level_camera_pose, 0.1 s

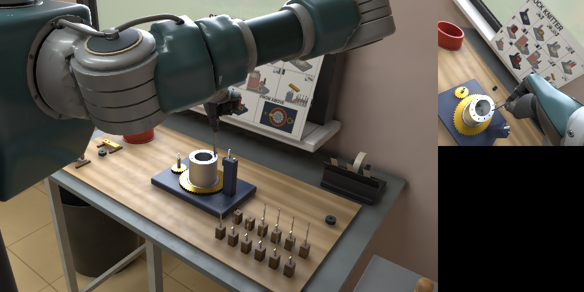R 9 430 894, 6 99 10, 27 -11 96, 0, tips 15 39 124, 17 51 125, 7 45 63, -10 43 56, -22 42 51. Base. Camera 636, 2 48 88, 100 -4 0
R502607473506599510527489596000t500500500i500500500m500500500r500500500l500500500 B500500500

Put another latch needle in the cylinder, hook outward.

R502608473t503513495i502488495
